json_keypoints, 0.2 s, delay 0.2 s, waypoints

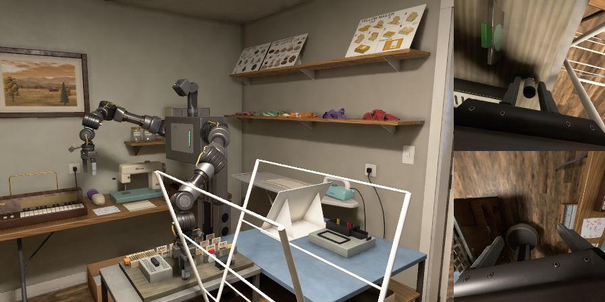R 579 -255 1142, 0 0 -100, 0 -100 0, 110. L 536 557 850, 0 0 -100, 18 98 0, 36. Base. Camera 1254 1542 1502, -69 -71 -14, -72 69 0
{"right": {"points": [579.2, -255.4, 1262.3, 579.1, -190.4, 1142.4, 579.0, -320.4, 1142.3]}, "left": {"points": [535.8, 557.3, 969.8, 541.1, 584.4, 849.8, 530.9, 529.7, 849.9]}, "base": [0.0, 0.0, 0.000]}

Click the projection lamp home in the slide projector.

{"right": {"points": [579.0, -255.4, 1262.5, 578.9, -190.3, 1142.5, 578.8, -320.3, 1142.4]}, "left": {"points": [536.0, 557.2, 969.9, 538.0, 566.8, 849.9, 534.3, 547.2, 849.9]}, "base": [0.1, 0.0, -0.001]}
